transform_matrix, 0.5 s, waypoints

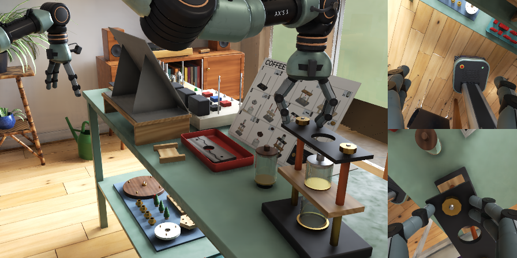R 468 -556 243, -1 0 -100, 54 -84 0, 53, tips 0 -36 145, 12 34 147, -12 33 146. L 389 238 193, 0 0 -100, 0 -100 0, 126, tips 0 75 145, 12 -74 147, -12 -74 147. Base. Camera -304 -889 525, 72 60 -36, 64 -77 0
right matrix: 0.840 0.542 -0.005 0.468 0.542 -0.840 0.001 -0.556 -0.004 -0.004 -1.000 0.243; gripper: 0.053; thumb: 0.000 -0.036 0.145; index: 0.012 0.034 0.147; middle: -0.012 0.033 0.146
left matrix: 1.000 0.000 -0.002 0.389 0.000 -1.000 0.002 0.238 -0.002 -0.002 -1.000 0.193; gripper: 0.126; thumb: 0.000 0.075 0.145; index: 0.012 -0.074 0.147; middle: -0.012 -0.074 0.147
base: 0.000 0.000 0.000

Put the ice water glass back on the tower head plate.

right matrix: 0.840 0.542 -0.006 0.471 0.542 -0.840 0.001 -0.553 -0.004 -0.004 -1.000 0.261; gripper: 0.066; thumb: 0.000 -0.042 0.145; index: 0.012 0.040 0.147; middle: -0.012 0.040 0.146
base: 0.000 0.000 -0.001
